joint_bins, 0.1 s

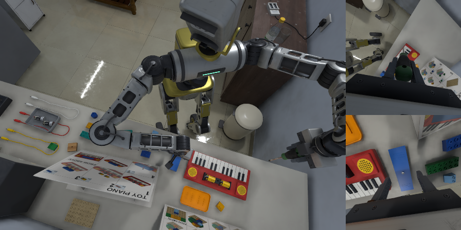R joints 81 52 -101 124 75 -78 -69, 340 -179 73, 0 0 -100, -60 -80 0, 69. L joints 113 33 -92 79 -73 105 128, 488 177 352, 0 0 -100, 98 -18 -1, 32. Torso joints 407. Base. Camera 478 -294 937, -37 16 -92, 27 96 6

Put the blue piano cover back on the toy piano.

128 128 128 128 128 128 128 154 128 128 128 128 128 128 128 52 128 128 128 128
